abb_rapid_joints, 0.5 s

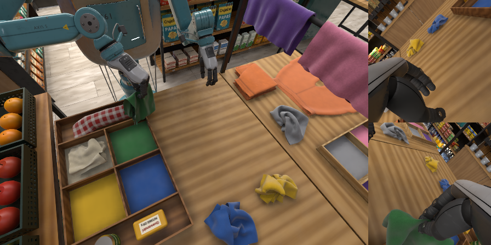R joints 93 30 -88 114 53 -70 59, 489 -23 956, 1 1 -100, 86 50 1, 0, tips 14 36 125, 21 48 125, 2 47 125. L joints 11 17 0 134 14 -95 12, 442 265 871, 5 0 -100, -100 0 -5, 36, tips 15 -21 124, 21 -72 125, 4 -72 125. Torso joints 276. Base. Camera 889 -71 1379, -47 26 -85, 42 91 4
T_ROB_R: MoveAbsJ [92.7,29.6,-87.9,114.2,53.4,-70.1,59.4], vmax, fine, tool0;
T_ROB_R: g_MoveTo 0.0;
T_ROB_R: Set_thumb [13.9,36.3,124.8];
T_ROB_R: Set_index [21.4,47.7,124.8];
T_ROB_R: Set_middle [2.3,46.6,125.2];
T_ROB_L: MoveAbsJ [11.2,17.5,0.2,133.8,14.0,-95.2,11.8], vmax, fine, tool0;
T_ROB_L: g_MoveTo 35.5;
T_ROB_L: Set_thumb [15.4,-21.4,123.8];
T_ROB_L: Set_index [21.0,-71.9,125.1];
T_ROB_L: Set_middle [4.4,-71.9,125.1];
Set_torso [275.5];
Set_base [0.0,0.0,0.0];

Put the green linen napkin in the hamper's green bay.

T_ROB_R: MoveAbsJ [91.5,34.1,-87.4,120.6,48.5,-80.4,74.5], vmax, fine, tool0;
T_ROB_R: g_MoveTo 0.4;
T_ROB_R: Set_thumb [17.9,65.0,112.4];
T_ROB_R: Set_index [19.2,30.5,116.0];
T_ROB_R: Set_middle [5.1,38.0,120.2];
T_ROB_L: g_MoveTo 35.7;
T_ROB_L: Set_thumb [15.5,-21.2,123.9];
T_ROB_L: Set_index [20.9,-72.0,125.1];
T_ROB_L: Set_middle [4.4,-71.9,125.0];
